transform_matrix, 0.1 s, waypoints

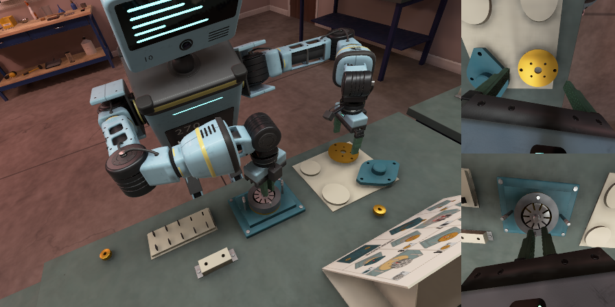R 464 81 108, 0 0 -100, -31 95 0, 15. L 384 421 78, 0 0 -100, -98 22 0, 110. Base. Camera 883 -105 676, -72 18 -67, 37 91 -16
right matrix: -0.952 -0.307 -0.001 0.464 -0.307 0.952 -0.001 0.081 0.002 0.000 -1.000 0.108; gripper: 0.015
left matrix: -0.217 -0.976 0.002 0.384 -0.976 0.217 -0.002 0.421 0.002 -0.002 -1.000 0.078; gripper: 0.110
base: 0.000 0.000 0.000

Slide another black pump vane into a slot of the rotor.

right matrix: -0.956 -0.294 -0.002 0.459 -0.294 0.956 0.004 0.042 0.001 0.005 -1.000 0.127
left matrix: -0.217 -0.976 0.002 0.384 -0.976 0.217 -0.002 0.420 0.001 -0.002 -1.000 0.079
base: 0.000 0.000 -0.001
